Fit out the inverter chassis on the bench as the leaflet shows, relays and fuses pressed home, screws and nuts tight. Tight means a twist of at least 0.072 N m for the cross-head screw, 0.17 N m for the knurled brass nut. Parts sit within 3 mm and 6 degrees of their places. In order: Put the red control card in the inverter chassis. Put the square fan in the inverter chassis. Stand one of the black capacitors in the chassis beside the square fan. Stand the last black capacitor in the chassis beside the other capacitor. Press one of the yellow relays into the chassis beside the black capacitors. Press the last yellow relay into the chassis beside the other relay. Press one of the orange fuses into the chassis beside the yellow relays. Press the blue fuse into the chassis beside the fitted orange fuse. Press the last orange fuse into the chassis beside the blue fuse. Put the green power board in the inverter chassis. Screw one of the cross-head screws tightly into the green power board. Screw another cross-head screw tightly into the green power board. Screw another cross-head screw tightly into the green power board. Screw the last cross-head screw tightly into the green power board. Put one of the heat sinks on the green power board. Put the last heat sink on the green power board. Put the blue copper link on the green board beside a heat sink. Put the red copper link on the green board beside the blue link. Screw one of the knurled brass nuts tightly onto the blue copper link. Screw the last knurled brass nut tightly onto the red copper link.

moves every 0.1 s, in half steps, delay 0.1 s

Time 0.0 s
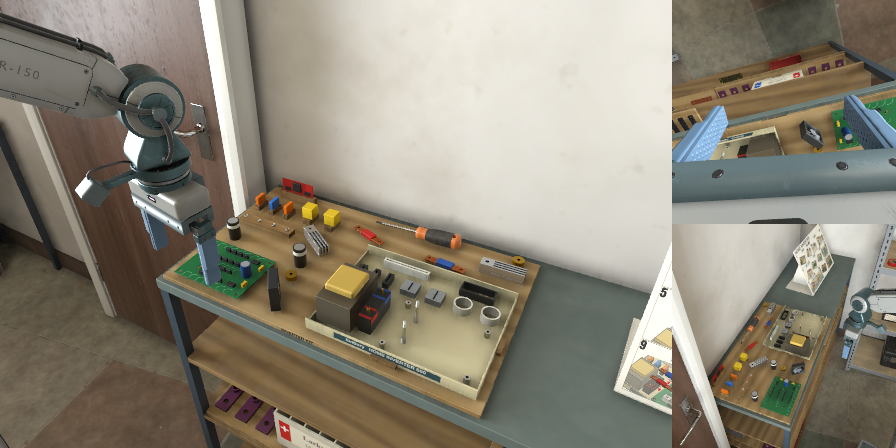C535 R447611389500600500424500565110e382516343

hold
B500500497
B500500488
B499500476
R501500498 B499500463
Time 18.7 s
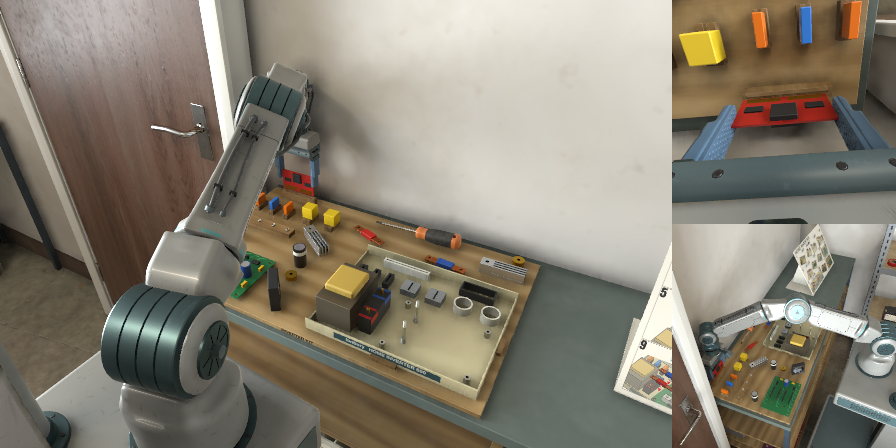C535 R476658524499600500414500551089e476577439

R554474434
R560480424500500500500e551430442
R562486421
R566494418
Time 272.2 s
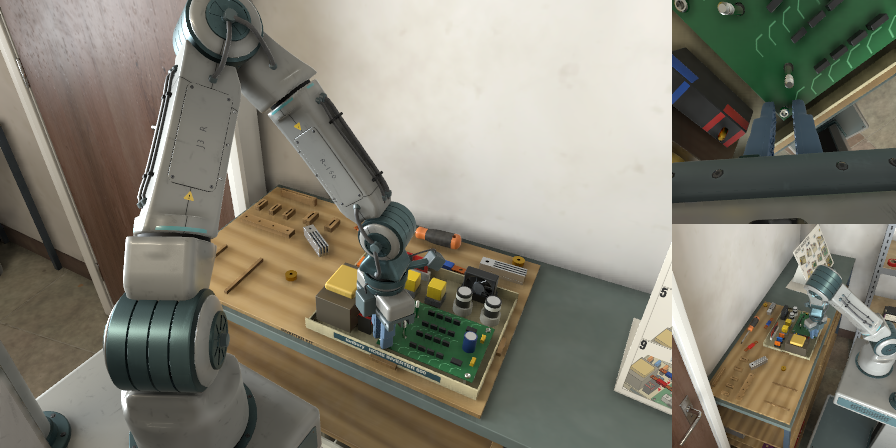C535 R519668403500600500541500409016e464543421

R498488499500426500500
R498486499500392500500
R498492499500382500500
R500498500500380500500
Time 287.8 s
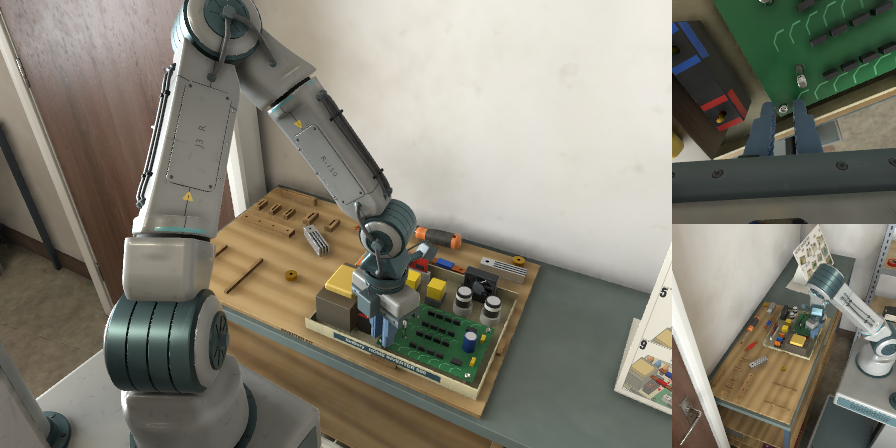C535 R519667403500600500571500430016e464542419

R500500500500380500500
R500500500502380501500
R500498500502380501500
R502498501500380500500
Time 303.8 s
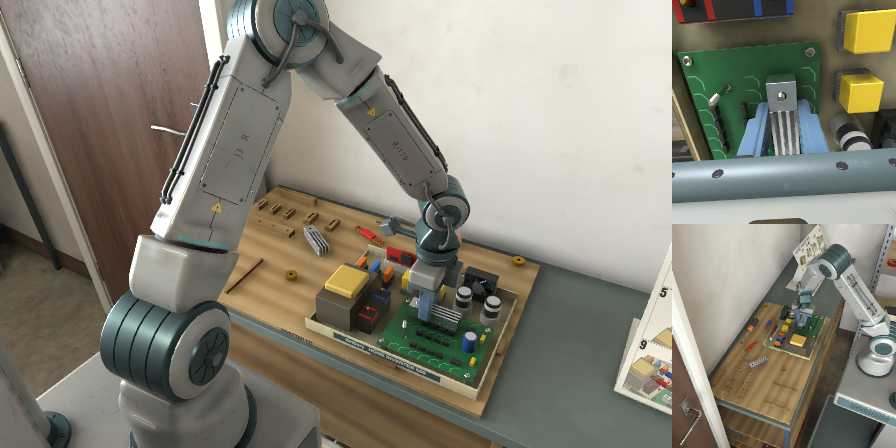C535 R539664416499600502549499587023e485537406

hold
hold
R500506500
R500510500
hold
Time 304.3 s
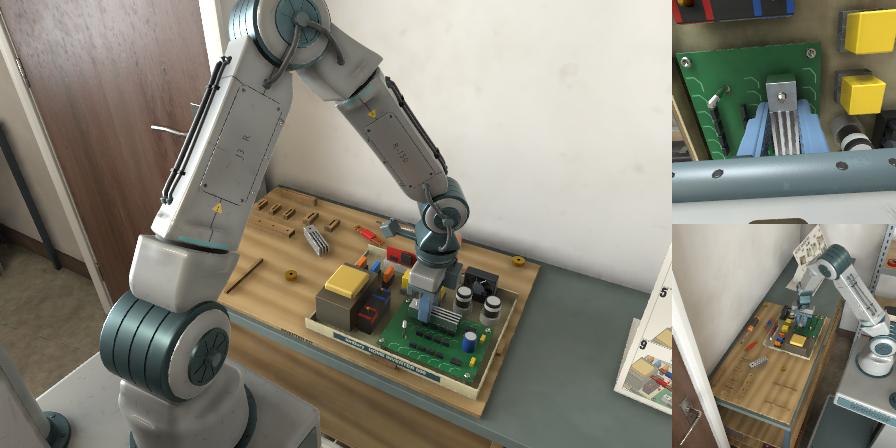C535 R539665416499600502549499587023e485538406

R500502500
hold
hold
R500502500500500500514
R500502500500500500511
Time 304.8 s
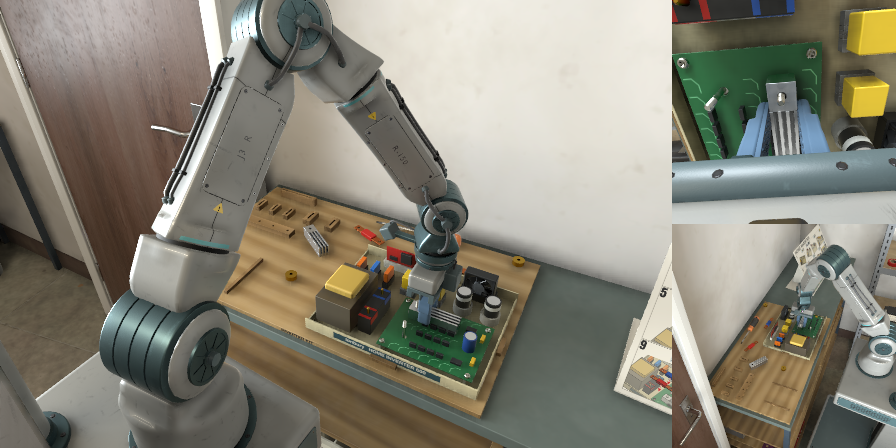C535 R539666416499600501549499587023e486538407

hold
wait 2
R500498500500500500497
R500498500500500500509
R500500500500500500490
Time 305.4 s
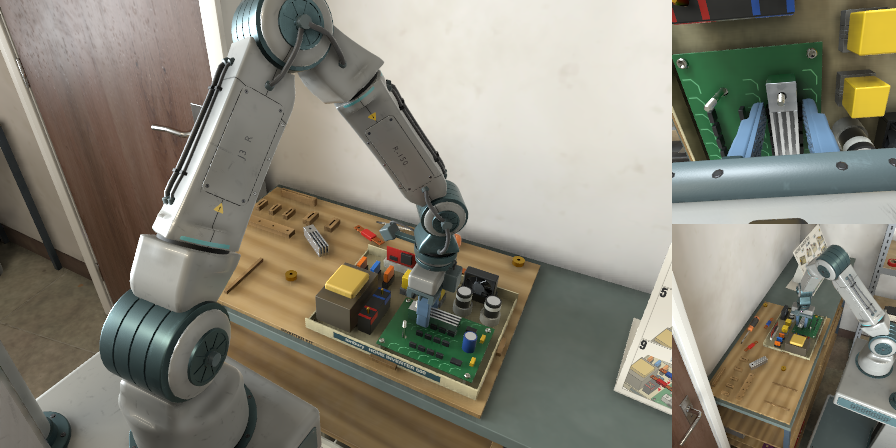C535 R539666416499600501550499587034e486539407

R500500500
hold
R500500500500500500514
hold
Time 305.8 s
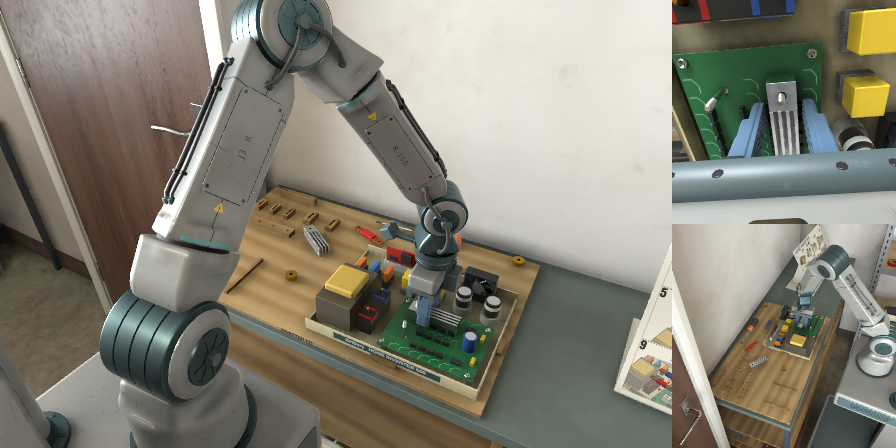C535 R539666416499600501550499587034e486538407

R500500500500500500492
hold
hold
R500478500
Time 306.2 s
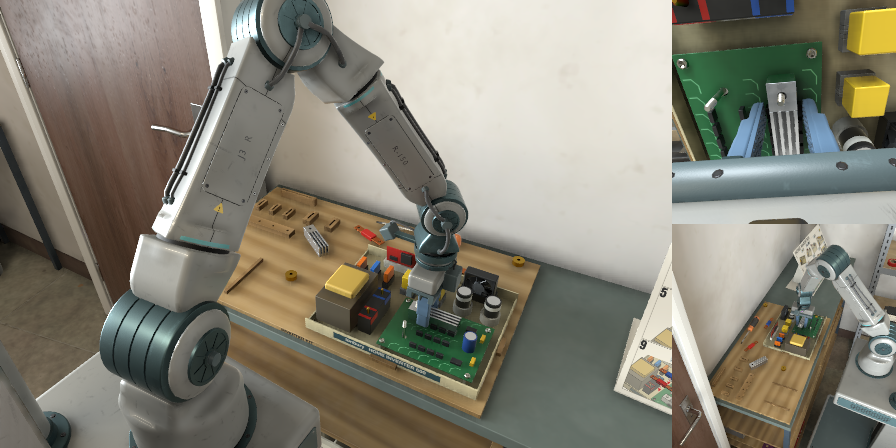C535 R539666416499600501550499587034e486539407

R498456503500502500504
R482444522500508500500
R464446544500516500500
R446460566500522500500
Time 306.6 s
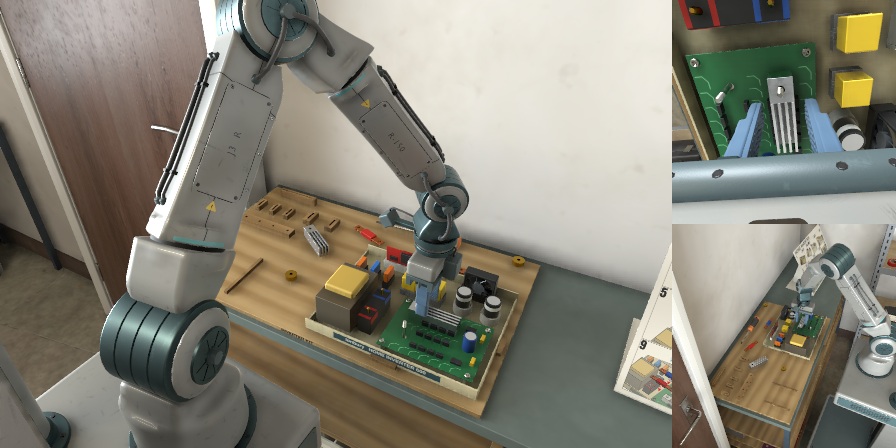C535 R538659417499600502552499585038e480535405

R437476576500524500500
R435490584500522500500
R435500584499520502500
R436500583499518502500
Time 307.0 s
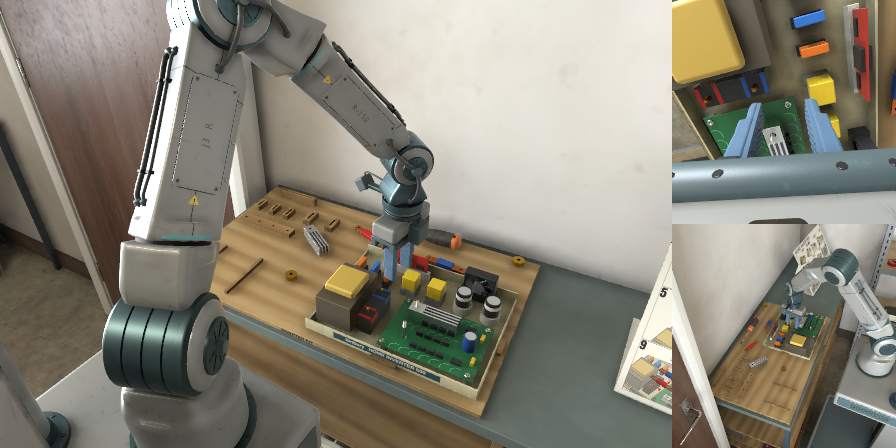C535 R526652433500600502565499576038e467533408

R437500581500518500500
R434500582500518500500
R432502581500518500500e444524531
R434504582500518500500
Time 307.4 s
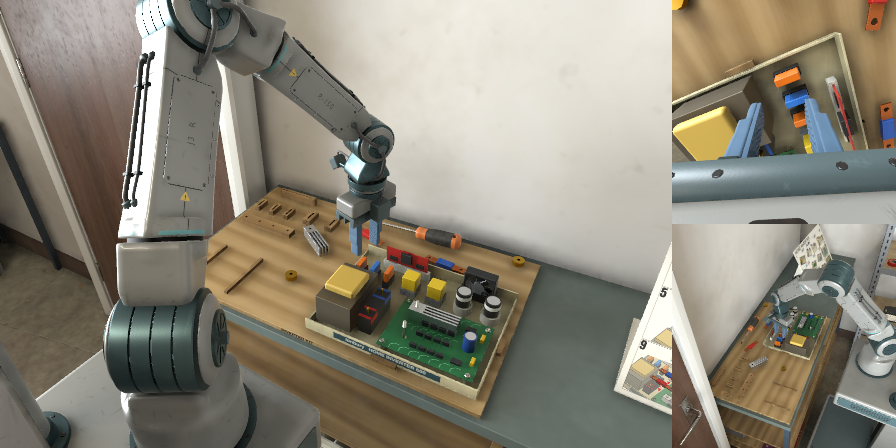C535 R512652451500600501575500566038e456536414

R434506582500520500500
R433514583500522500500
R434524582500520500500
R442536572500518500500
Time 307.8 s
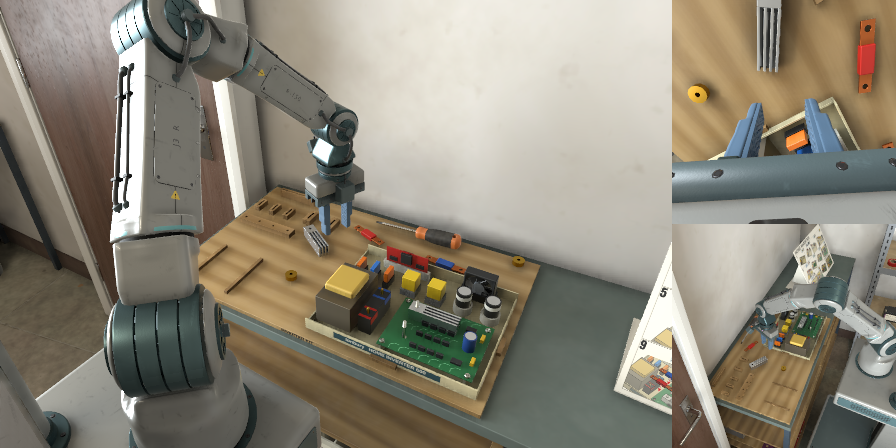C535 R497654469500600500584500554038e445543421

R453542558500514500500
R471536536501510498500
R485524521501506498500
R495510509
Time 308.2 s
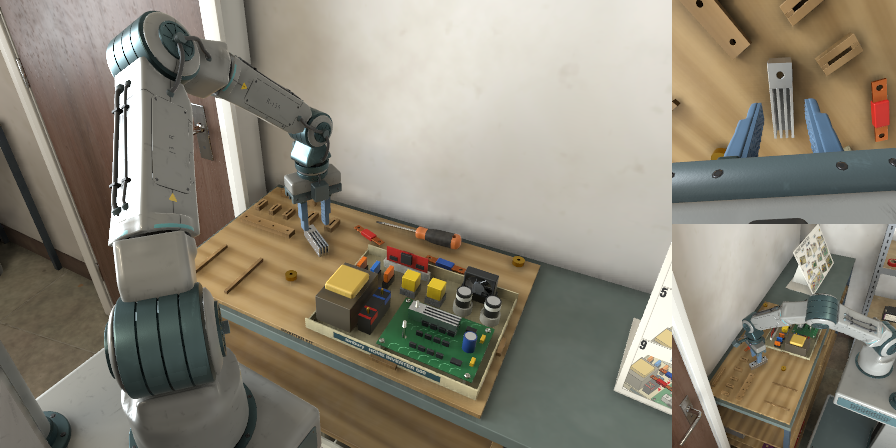C535 R487662482501600500590500544038e439552428

hold
hold
hold
R499516497502502501500
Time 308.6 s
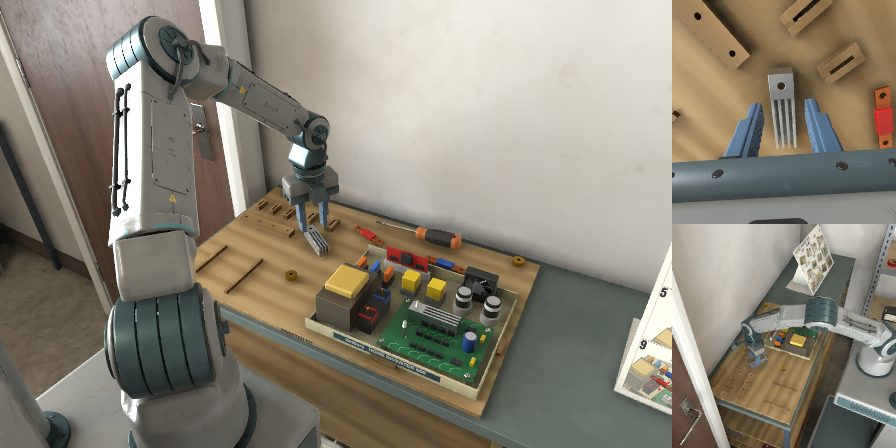C535 R487663483501600500590499543038e438554429

R499532495502504501500
R500534496
R499526497
R498516499
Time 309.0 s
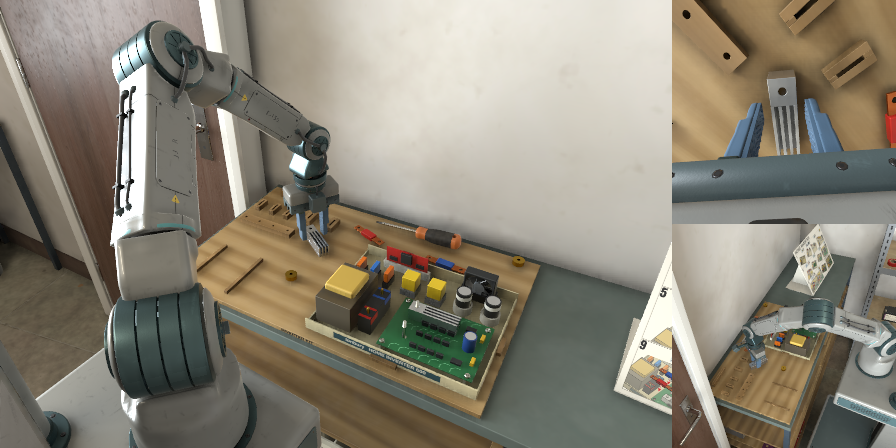C535 R486669482500600501591499542038e439555430

R500506500
hold
hold
R500500500499500502462
hold
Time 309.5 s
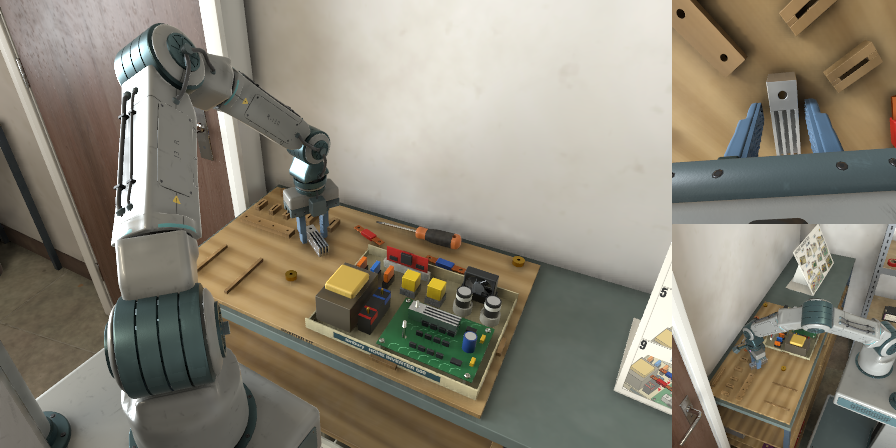C535 R486671482500600501591499542038e439556431

R500500500500500500500
hold
hold
hold
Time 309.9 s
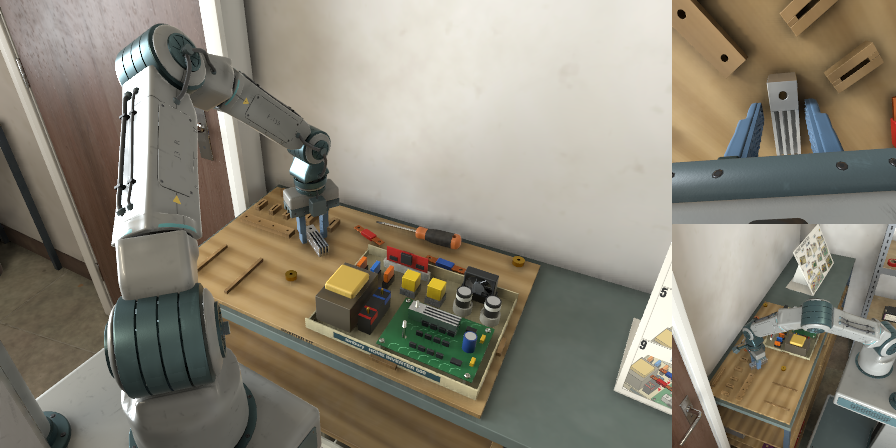C535 R486671482500600500591500542033e439557431

hold
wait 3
R501490498
R501482498
R500476500
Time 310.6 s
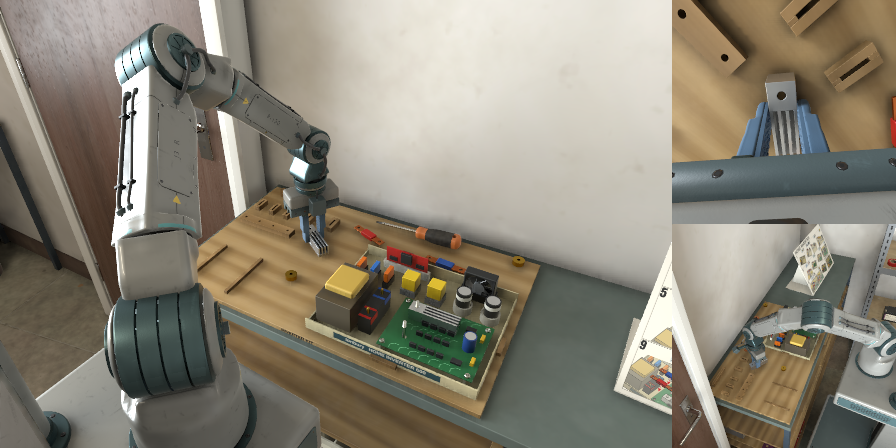C535 R486670482500600500591500542023e439556431

R500478500
R502486501
hold
R500498500
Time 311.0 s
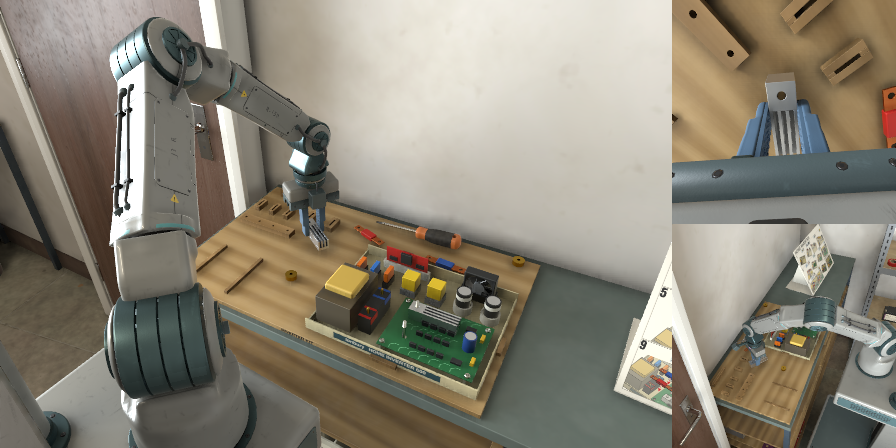C535 R486666482500600500591500542023e439554429

hold
hold
hold
R506480490500496500500
R514460481500492500500
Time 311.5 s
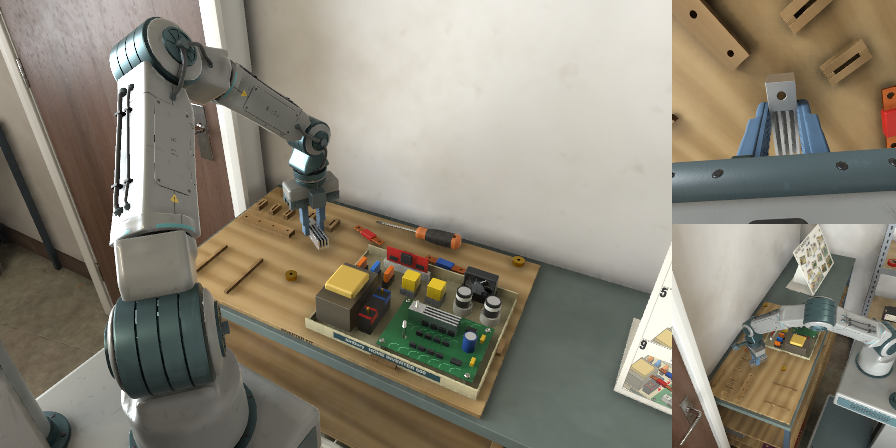C535 R486666482500600500591500542023e439554429

R523440462500488500500
R532432447500484500500
R542436432500480500500e517444449
R548450417500480500500
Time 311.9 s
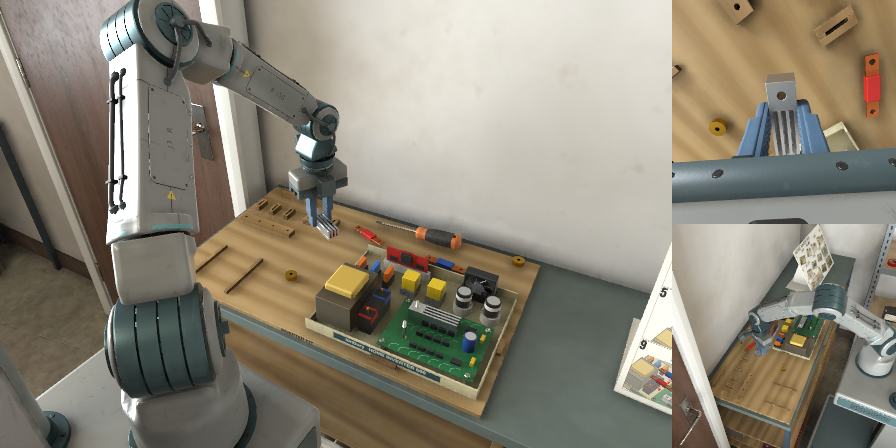C535 R492653473500600501586499551023e441544422

R552468410499480502500
R554480407499482502500
R557492406498482499500
R557500406498482499500
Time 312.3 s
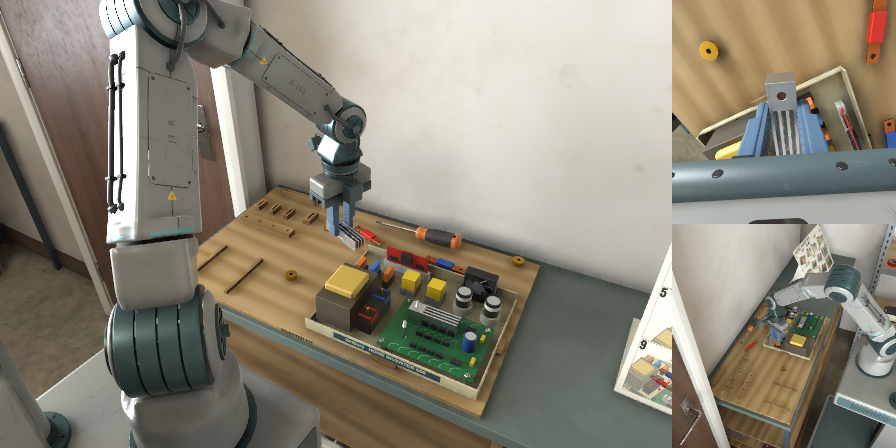C535 R503646453499600501578500563023e448534411

R557500406500484500500
R557498406500484500500
R557496406500482500500
R556498408498482499500
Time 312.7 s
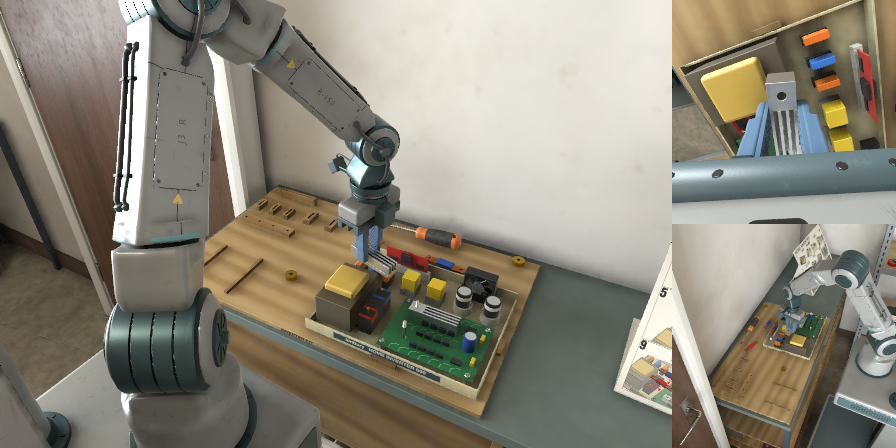C535 R515646433499600501569499573023e458528403

R556500408498482499500
R554504407500480500500
R553516413500480500500
R547528423500482500500
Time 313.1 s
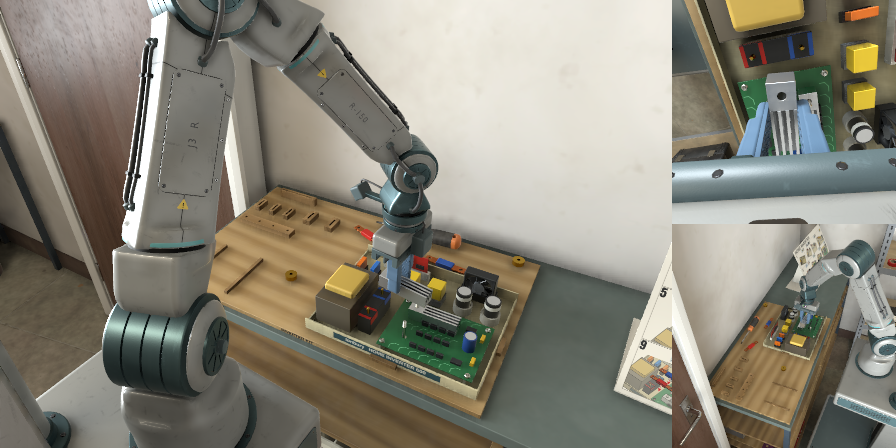C535 R527647413499600502557499582023e467525395

R530536450500488500500
R514536478498494499500
R504524493e512512519
R500508500500498500500e503506511
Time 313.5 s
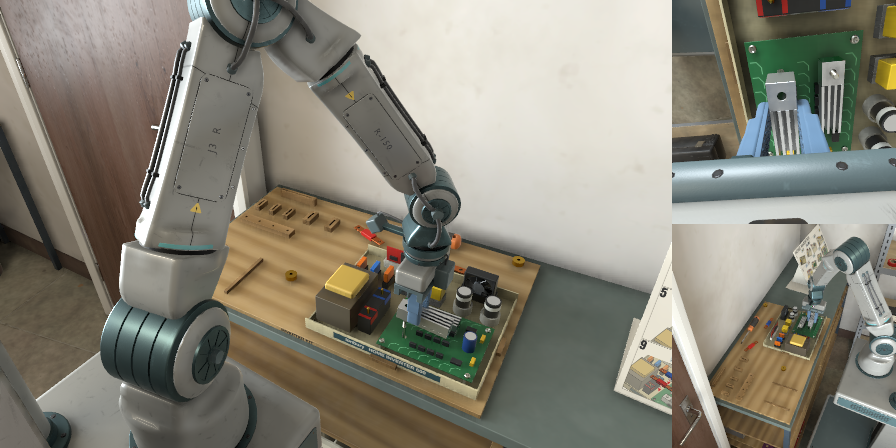C535 R533655404499600501551500586023e477528395

hold
hold
R499502497498502496500
R499504497495502492500
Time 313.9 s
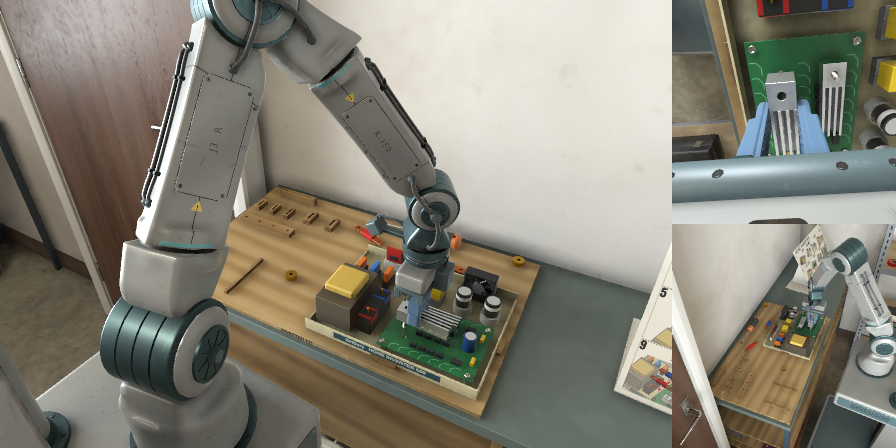C535 R533655404499600501550500586023e477529397

R499506497
hold
R501504498
R498504499
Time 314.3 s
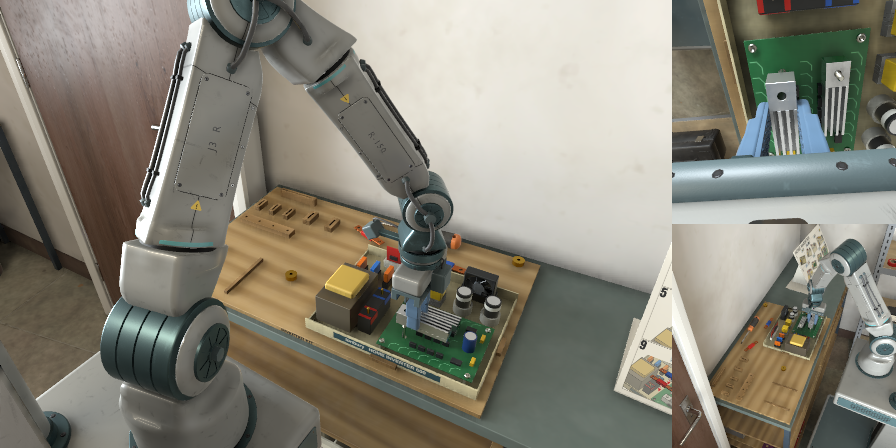C535 R533656403502600499551500586023e476529398

R498506499
R500506500
hold
hold
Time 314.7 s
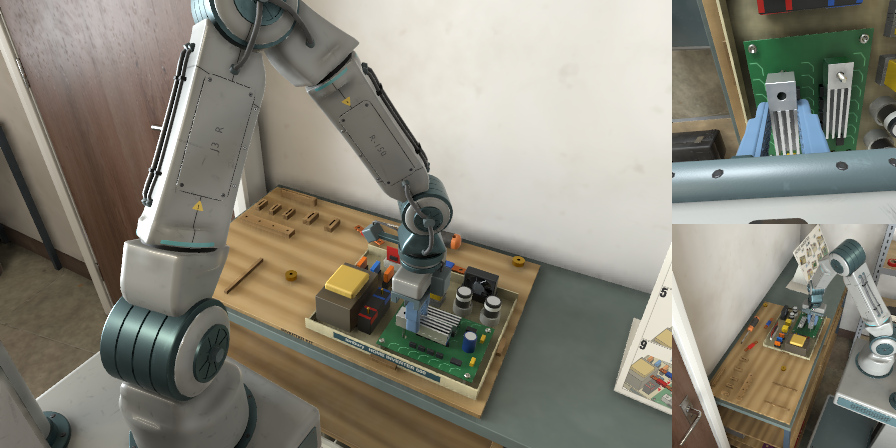C535 R533658403502600499551500586023e477529399

hold
R497512501498498499500
R497526501
R499530502
R500524500501500498500
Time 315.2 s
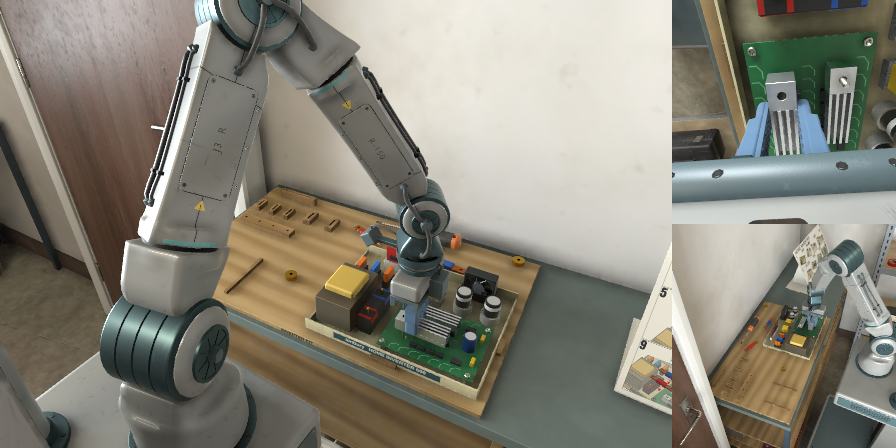C535 R532660403503600498550500587023e478531400

R501516498
R501510498
R500506500
hold
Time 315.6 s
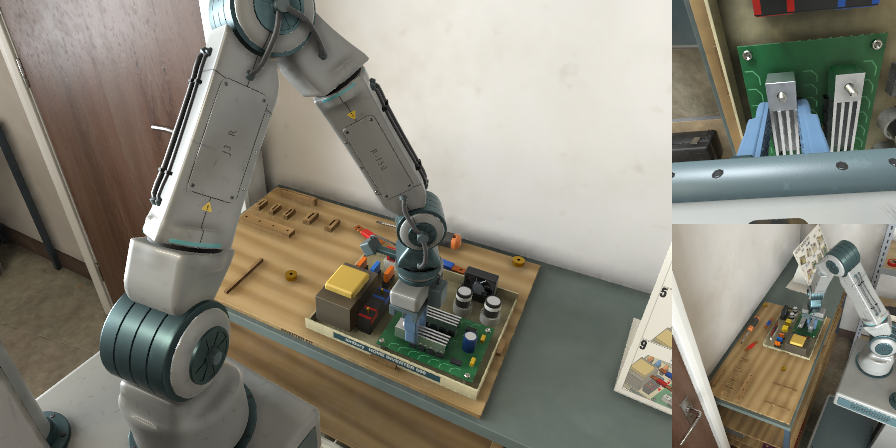C535 R532664403504600499550499587023e481533401

hold
hold
R501504498
R500508500
R500508500
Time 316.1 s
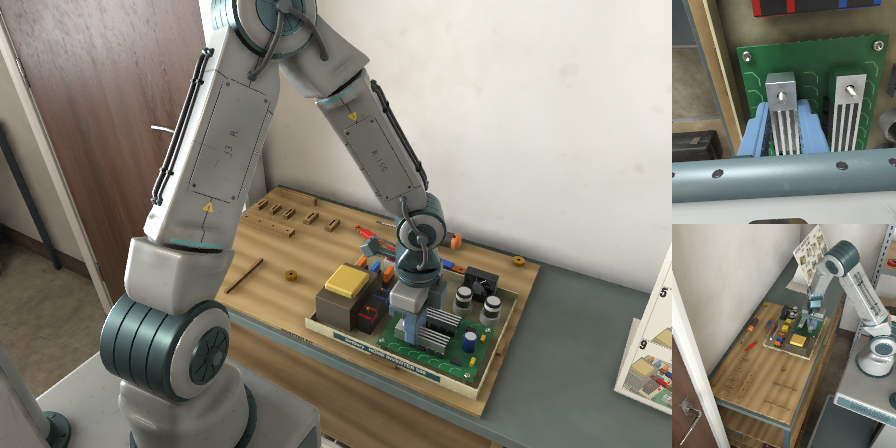C535 R532665403504600499550499587023e482533401

hold
R500502500
hold
R500502500501500503515
R500502500501500503511
